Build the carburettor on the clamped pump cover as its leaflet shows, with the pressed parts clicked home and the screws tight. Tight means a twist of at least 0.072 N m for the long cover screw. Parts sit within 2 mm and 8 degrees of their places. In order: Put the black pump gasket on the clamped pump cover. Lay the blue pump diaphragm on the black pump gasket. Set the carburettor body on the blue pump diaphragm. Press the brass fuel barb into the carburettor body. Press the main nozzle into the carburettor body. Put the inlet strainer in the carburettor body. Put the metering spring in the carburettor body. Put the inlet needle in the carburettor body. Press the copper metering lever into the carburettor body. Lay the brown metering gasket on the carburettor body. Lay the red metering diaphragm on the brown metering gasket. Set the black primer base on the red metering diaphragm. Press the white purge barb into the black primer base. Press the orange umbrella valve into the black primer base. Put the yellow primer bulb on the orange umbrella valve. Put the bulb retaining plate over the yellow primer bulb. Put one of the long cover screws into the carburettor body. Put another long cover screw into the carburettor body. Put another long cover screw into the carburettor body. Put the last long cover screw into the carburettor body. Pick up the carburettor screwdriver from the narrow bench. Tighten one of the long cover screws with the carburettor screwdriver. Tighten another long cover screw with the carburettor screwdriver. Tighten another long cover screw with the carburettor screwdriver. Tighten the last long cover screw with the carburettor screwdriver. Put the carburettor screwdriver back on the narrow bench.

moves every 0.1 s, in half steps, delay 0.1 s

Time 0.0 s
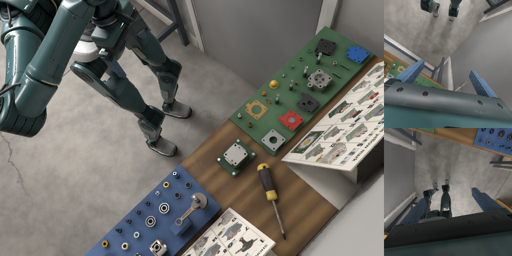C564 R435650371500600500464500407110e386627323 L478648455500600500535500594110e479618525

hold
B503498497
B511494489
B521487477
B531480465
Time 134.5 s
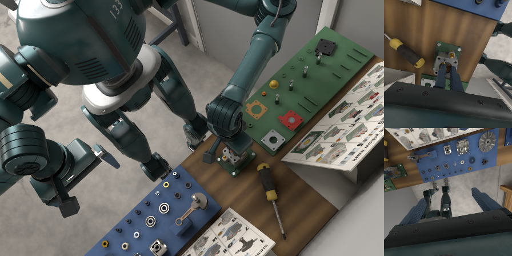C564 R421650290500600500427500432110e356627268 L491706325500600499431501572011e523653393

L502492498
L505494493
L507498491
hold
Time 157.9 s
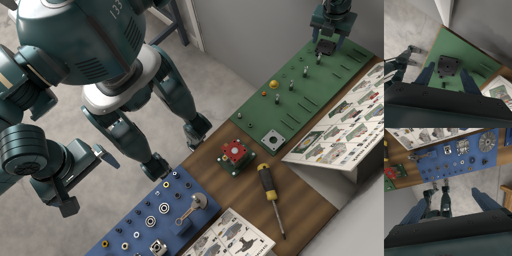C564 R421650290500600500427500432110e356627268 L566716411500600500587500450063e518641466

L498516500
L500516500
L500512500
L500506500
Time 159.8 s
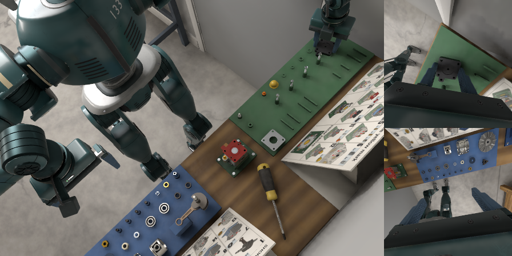C564 R421650290500600500427500432110e356627268 L566719411500600500587500450049e518642465

L500464502
L498446500500504502500
L493434489500522502500
L482432472500542500500
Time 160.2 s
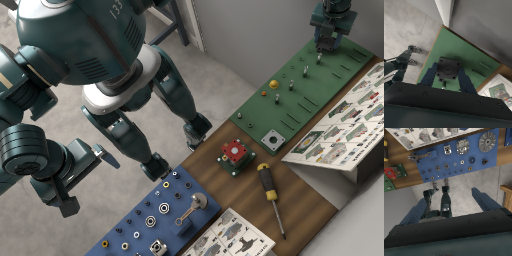C564 R421650290500600500427500432110e356627268 L565711411500600500585500448049e517639467

L462448452502560500500
L446470438502570500500
L439488431500576500500
L437494429498578502500
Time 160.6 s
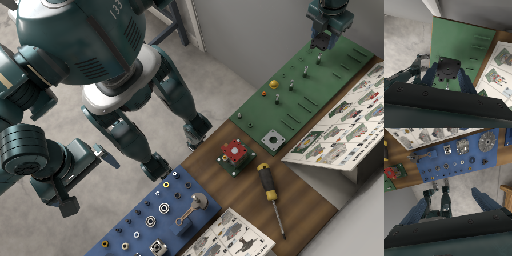C564 R421650290500600500427500432110e356627268 L557701400500600501554501416049e519641464

L439498433500576502500
L439498433500576500500
L441500431500576500500
L443498430498576500500
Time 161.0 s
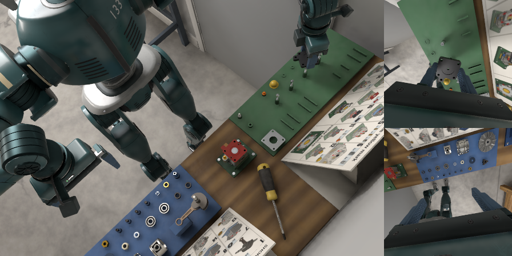C564 R421650290500600500427500432110e356627268 L545701388500600501508501400049e522644459

L443496430498576502500e519516445
L443494430500576500500
L443496430500578500500
L441498431500578500500
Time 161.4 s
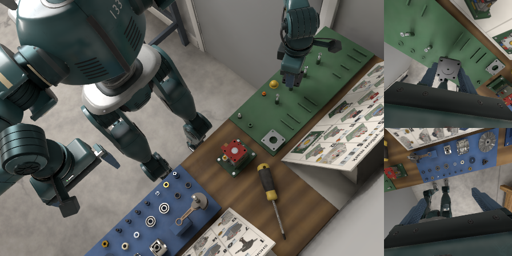C564 R421650290500600500427500432110e356627268 L534700373500600500454500411049e526648447

L441496429498576500500
L441496429498576500500
L437494431500576500500
L437492433500576500500
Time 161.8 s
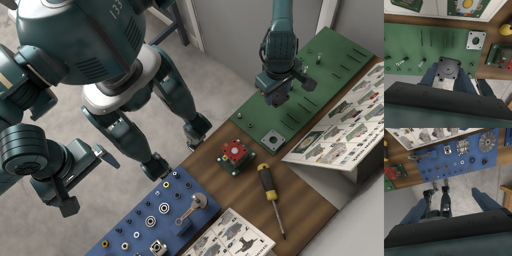C564 R421650290500600500427500432110e356627268 L520699356500600500410500456049e529653428

L439494433500576500500
L441498433500576502500
L442496435500576502500
L442496437498576500500
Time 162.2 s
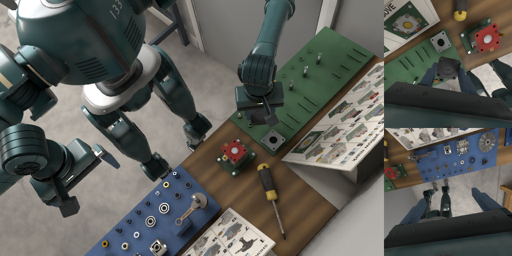C564 R421650290500600500427500432110e356627268 L507698342500600500401500511049e527655411

L442496439498576500500
L442500441498574500500
L453510449500562500500
L465520460500546500500
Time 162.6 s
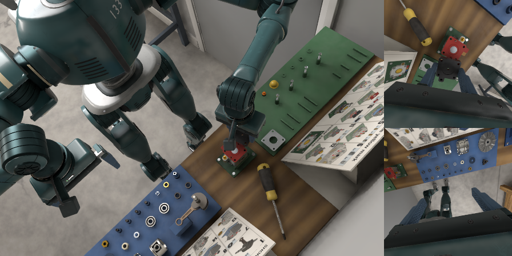C564 R421650290500600500427500432110e356627268 L495698329500600500420500560049e524654396

L481520476498526500500
L493514489498510500500
L500508498
hold
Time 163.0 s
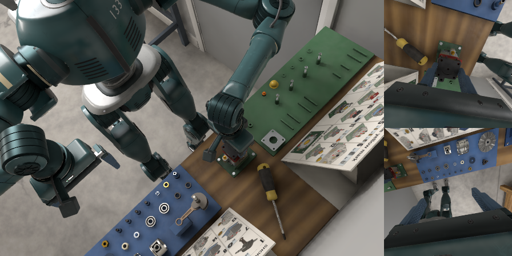C564 R421650290500600500427500432110e356627268 L491702325500600499431500573049e522655393

hold
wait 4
L502500500
L502502498
L502508498
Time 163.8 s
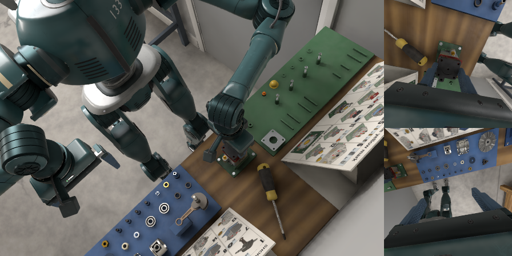C564 R421650290500600500427500432110e356627268 L492702325500600499431500572049e522655393

L500514498
L500514498
L500510500
L500506500
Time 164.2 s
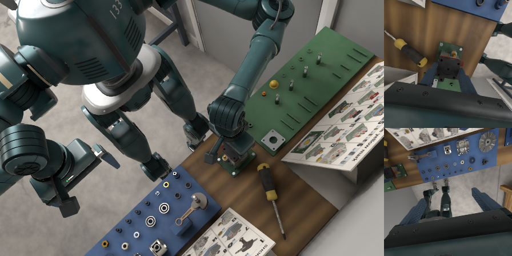C564 R421650290500600500427500432110e356627268 L492704324500600499431500572049e522656393

hold
hold
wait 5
L502502500500500500514
L502502500500500500509
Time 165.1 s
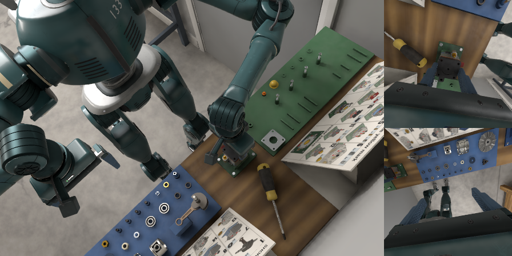C564 R421650290500600500427500432110e356627268 L492705324500600499431500573049e522657393

hold
L500500500
L498498500
L498494500
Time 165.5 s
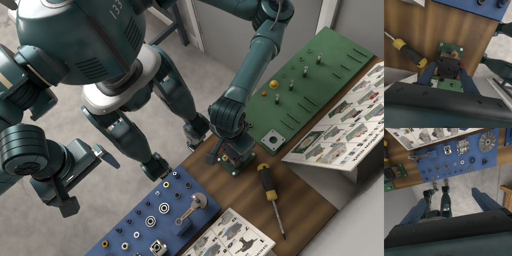C564 R421650290500600500427500432110e356627268 L492705324500600500431500573058e522657393

L500484504
L501470510
L503468528
L509480553
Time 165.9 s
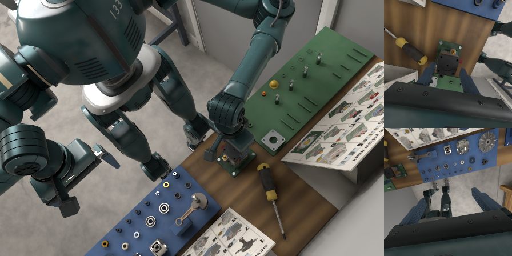C564 R421650290500600500427500432110e356627268 L492700327500600499431500573058e523655395

L513502575
L515522589
L511536589
L508540586
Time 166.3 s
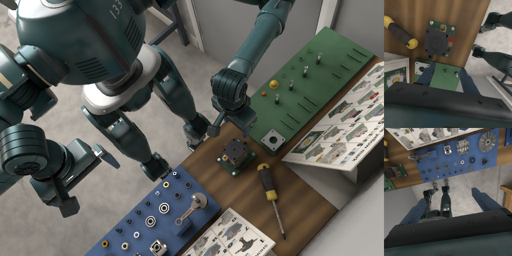C564 R421650290500600500427500432110e356627268 L495703344500600499431501572058e527656412

L505542570
L504542548
L501534526
L501520510
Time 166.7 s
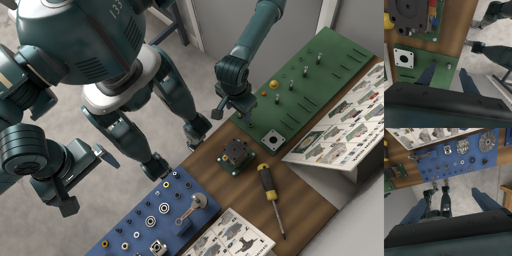C564 R421650290500600500427500432110e356627268 L495711355500600499431500573058e527657422

L500508502
hold
hold
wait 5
L500502500500500500468
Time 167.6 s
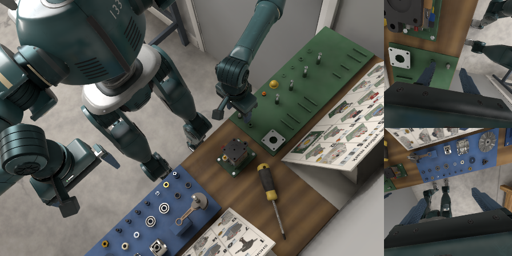C564 R421650290500600500427500432110e356627268 L495712355500600500431500573058e527658424

L500504502
L500510502
L500514502
L498516502
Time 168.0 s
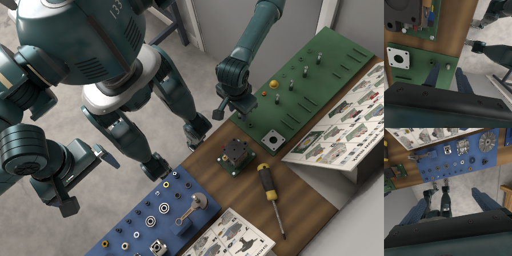C564 R421650290500600500427500432110e356627268 L496714356500600500431500573034e527659424

L498510500
L500506500
hold
hold
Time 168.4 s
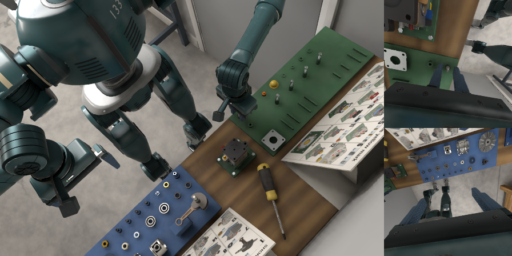C564 R421650290500600500427500432110e356627268 L495716356500600500431500573026e527660424

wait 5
L500500500500500500474
hold
hold
hold
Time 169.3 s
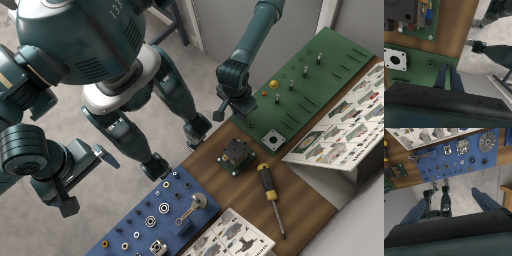C564 R421650290500600500427500432110e356627268 L495716356500600500431500573007e527660424

hold
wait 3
L500494500
L500486498
L501466494
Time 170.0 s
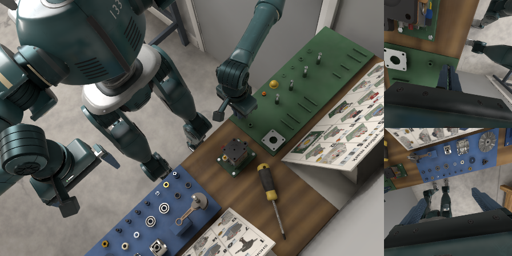C564 R421650290500600500427500432110e356627268 L495715356500600500431500573004e527659424

L502446484
L505438455
L507440425
L509448406502502500500
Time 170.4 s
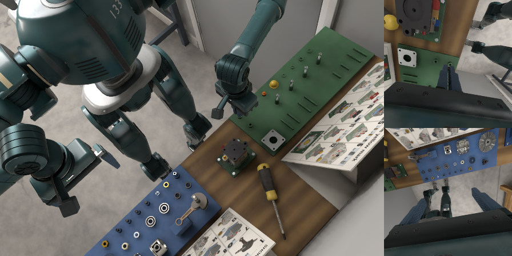C564 R421650290500600500427500432110e356627268 L496706352500600499431500572004e528656420

L510460404
L508478416
L504496433
L503506459
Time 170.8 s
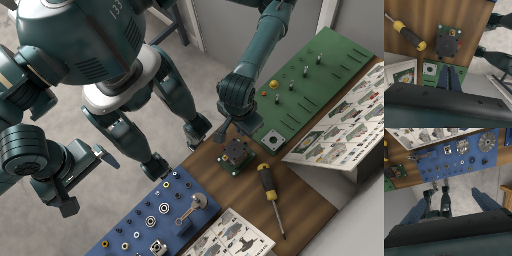C564 R421650290500600500427500432110e356627268 L498697331499600501432499573004e525653398

L502510484
hold
L500504502
hold
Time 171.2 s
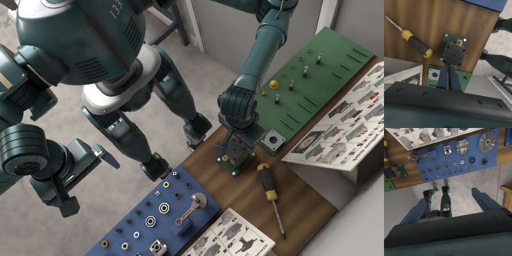C564 R421650290500600500427500432110e356627268 L498699327500600500432500573004e524653397

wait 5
L502504500
L502506500
L502508502
L502506500
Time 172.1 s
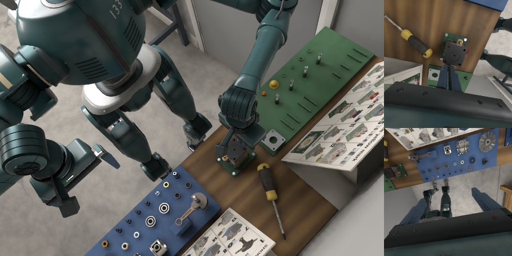C564 R421650290500600500427500432110e356627268 L499699327500600500432500573004e524654397

L500504500
hold
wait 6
L500502500
L500504500
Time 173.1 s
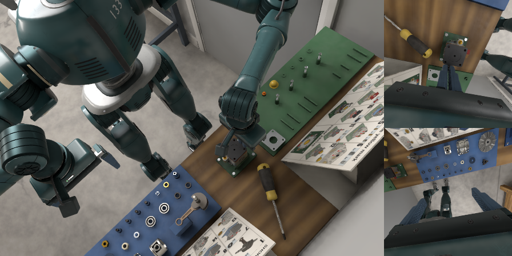C564 R421650290500600500427500432110e356627268 L499700328500600500432500573004e524654397

L500506500
L500508500
hold
L500504500
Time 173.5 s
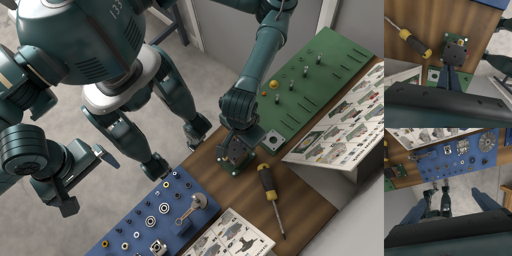C564 R421650290500600500427500432110e356627268 L499701327500600500432500573004e524655397

hold
L500502500
L500500500
L500498500
hold
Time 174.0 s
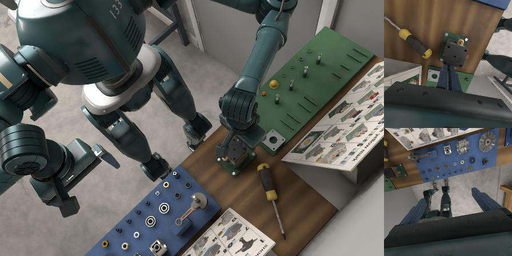C564 R421650290500600500427500432110e356627268 L499701328500600500432500573004e524655398

hold
hold
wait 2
L500500500500500500522
hold
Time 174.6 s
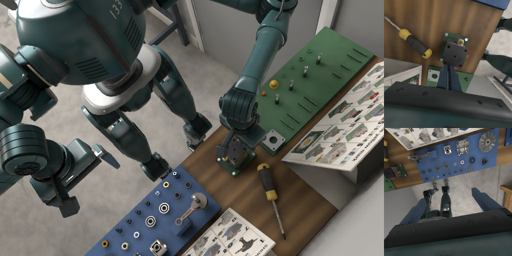C564 R421650290500600500427500432110e356627268 L499701328500600500432500573004e524654398

hold
hold
hold
hold
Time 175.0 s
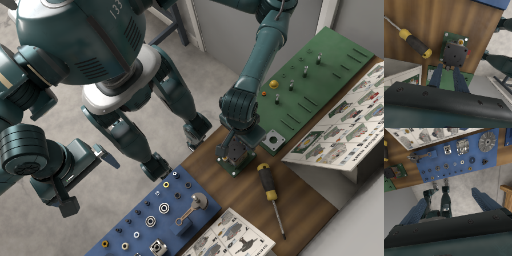C564 R421650290500600500427500432110e356627268 L499701328500600500432500573026e524654398

L500498500
L500496500
L503486508
L508476519498500498500
L515480540
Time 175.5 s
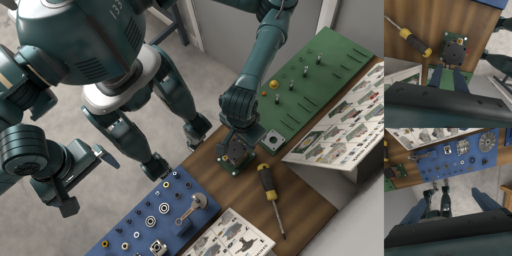C564 R421650290500600500427500432110e356627268 L499699329500600499432501573026e525653399

L522496566500500500500
L528518583
L533532589
L533540591
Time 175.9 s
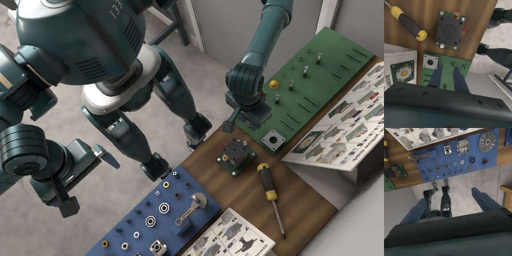C564 R421650290500600500427500432110e356627268 L505701345501600499432501573026e528653416

L535540592
L533538591
L533534587
L527530575
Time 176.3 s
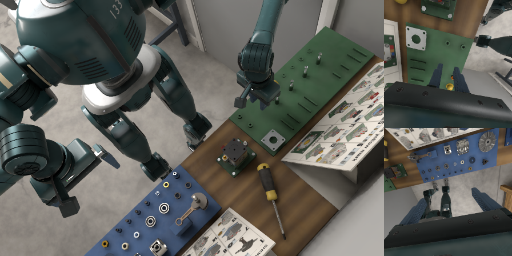C564 R421650290500600500427500432110e356627268 L511708362500600499432501573026e528653432

L521528560
L513524539
L508518519
L503510508
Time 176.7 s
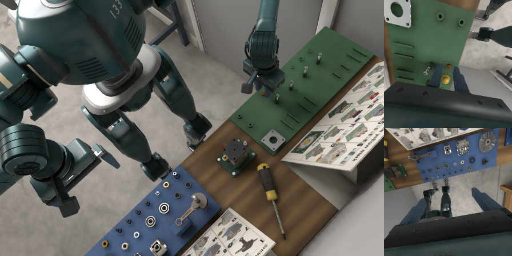C564 R421650290500600500427500432110e356627268 L515713373500600499432501573026e526651446

hold
L500500500
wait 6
L500502500
L500508502
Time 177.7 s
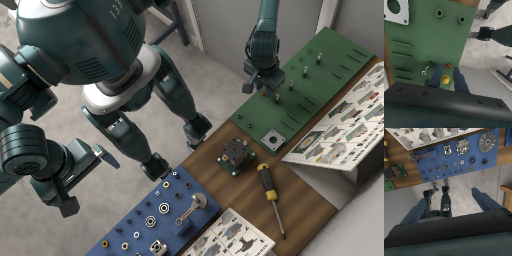C564 R421650290500600500427500432110e356627268 L515714373500600499432501573026e525651447

L498514502
L498516502
L500512500
L500506500
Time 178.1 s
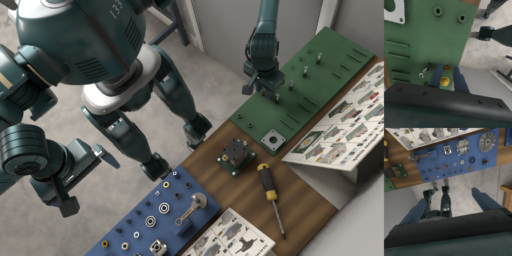C564 R421650290500600500427500432110e356627268 L515717373500600500432501573026e525651447

hold
hold
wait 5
L500500500500500500474
hold
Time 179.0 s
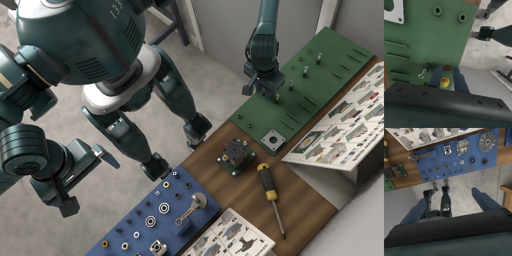C564 R421650290500600500427500432110e356627268 L515717373500600499432501573026e525652447

hold
hold
hold
hold
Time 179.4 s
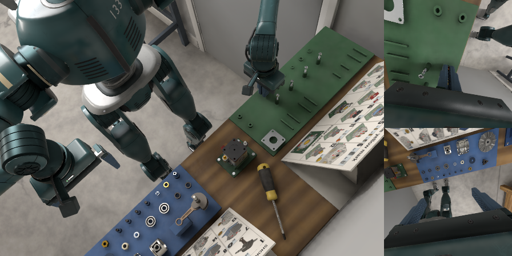C564 R421650290500600500427500432110e356627268 L515717373500600499432501573004e525652447

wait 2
L500496500
L500490498
L499474494
L494460487
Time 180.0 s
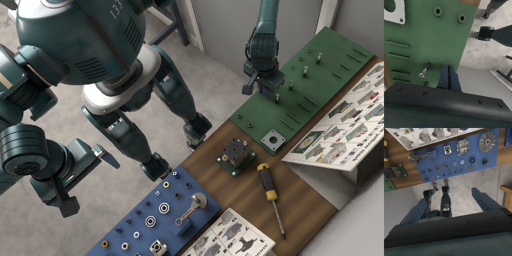C564 R421650290500600500427500432110e356627268 L515715373500600499432501573003e525651447

L484450468500498502500
L475448447
L465454428
L460466416
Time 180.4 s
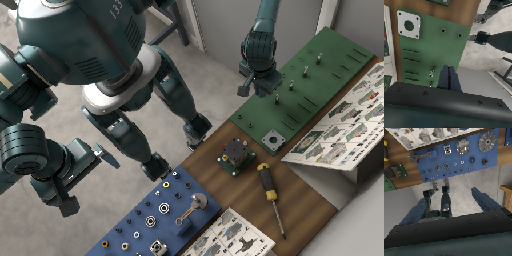C564 R421650290500600500427500432110e356627268 L510704363499600499431500572003e528652436

L454474407
L454476403
L454476405
L454476407
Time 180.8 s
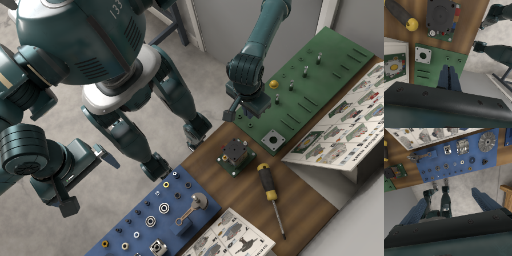C564 R421650290500600500427500432110e356627268 L502700346499600500431500572003e528654418

L459480410
L464490416
L472508435
L481522458
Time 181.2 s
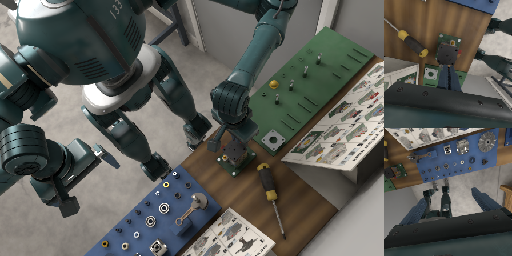C564 R421650290500600500427500432110e356627268 L493697326499600500431500572003e523654394

L490520481
L495512493
L498506498
hold
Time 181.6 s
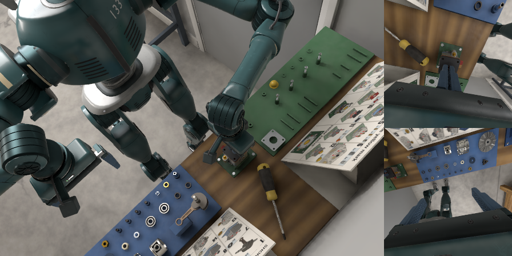C564 R421650290500600500427500432110e356627268 L492700323500600499431500572003e521655392

hold
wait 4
L500500502
L500502502
L500504502
